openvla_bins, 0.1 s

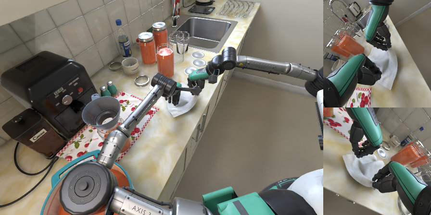R 156 -72 738, 8 65 75, -86 -34 38, 0, tips 15 37 125, 22 52 126, 4 51 126, -13 47 122, -28 49 109. L 63 -23 700, 7 65 76, -26 75 -61, 0, tips 13 -41 124, 20 -49 125, 4 -49 125, -13 -47 122, -28 -49 110. Camera 576, -7 -65 -76

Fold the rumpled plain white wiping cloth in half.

128 128 128 128 128 128 0 128 128 128 128 128 128 128 128 128 128 128 128 128 128 128 128 128 128 128 128 128 0 128 128 128 128 128 128 128 128 128 128 128 128 128 127 128
